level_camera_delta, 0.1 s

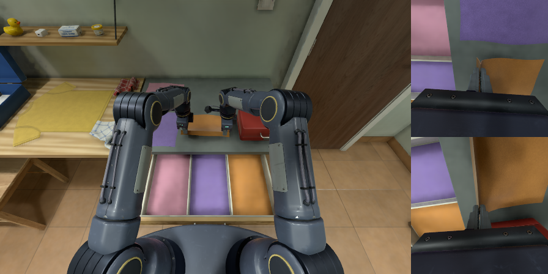R 96 683 560, 0 100 0, 6 0 100, 3. L -101 685 574, 0 100 0, 6 0 100, 3. Base. Head 0 52. Camera 1536, 0 79 61, 100 0 0

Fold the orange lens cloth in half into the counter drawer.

R500473503500501500497 L500473501500501500498 B500500500 E500500
